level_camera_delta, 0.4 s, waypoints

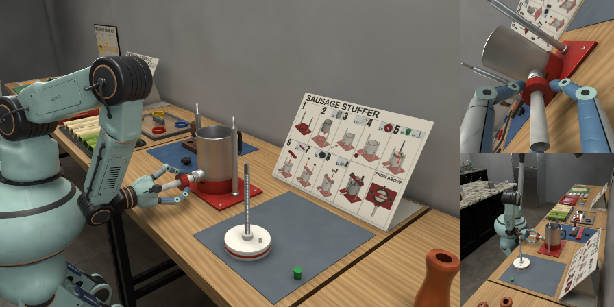R -161 502 961, 78 6 62, -5 100 -4, 44, tips 0 -30 146, 27 15 146, -25 15 146. Base. Camera 566, -1 40 92, 100 3 0

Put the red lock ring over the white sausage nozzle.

R508499506500500500485t500520492i476484487m524487488 B500500500
